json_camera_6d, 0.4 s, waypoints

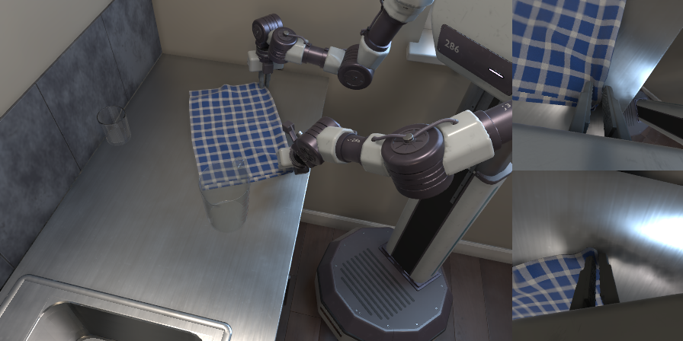R 26 -283 1378, -4 61 79, 98 -13 15, 8. L 96 -21 1148, -14 14 98, 98 -14 16, 18. Camera 869, 0 -64 -76
{"right": {"position": [0.026, -0.283, 1.378], "rotation": [-0.194, -0.778, 0.597, 0.980, -0.132, 0.147], "gripper": 0.008}, "left": {"position": [0.096, -0.021, 1.148], "rotation": [-0.154, -0.981, 0.115, 0.979, -0.135, 0.156], "gripper": 0.018}}

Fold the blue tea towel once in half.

{"right": {"position": [0.020, -0.280, 1.380], "rotation": [-0.193, -0.776, 0.601, 0.980, -0.131, 0.147], "gripper": 0.000}, "left": {"position": [0.091, -0.015, 1.153], "rotation": [-0.158, -0.980, 0.120, 0.979, -0.139, 0.152], "gripper": 0.004}}
